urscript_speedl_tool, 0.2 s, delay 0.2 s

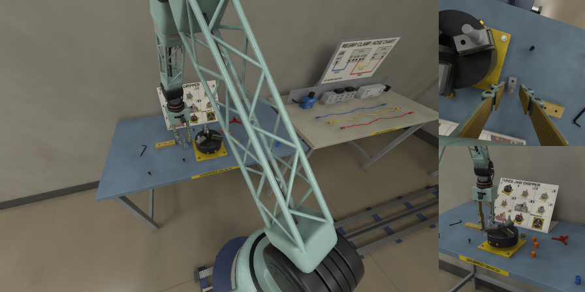R -230 680 673, 0 100 0, -91 0 -41, 44. Camera 745, 0 74 67, 100 0 0

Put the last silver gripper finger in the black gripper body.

speedl(in_tool([0.000, 0.000, 0.047, 0.00, 0.00, 0.00]), a=5)
rq_move(191)
